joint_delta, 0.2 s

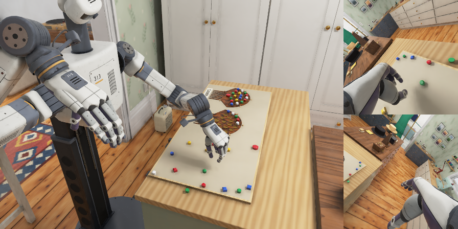R joints 121 83 -70 113 -85 103 -149, 400 -400 442, 0 0 -100, 100 0 0, 96, tips 15 -12 123, 21 106 124, 4 106 125, -13 107 122, -28 104 102. L joints 42 21 -48 103 28 -82 30, 564 39 62, 0 0 -100, -92 40 0, 11, tips 15 -29 124, 15 -65 125, 7 -44 74, -10 -40 66, -21 -39 60. Torso joints 723. Base. Camera 738 -768 759, -34 78 -52, 92 38 -4

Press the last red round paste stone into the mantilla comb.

R500500500500500499500500 L516423465462455483529501t500500500i500501500m500500500r500500500l500500500 B500500500
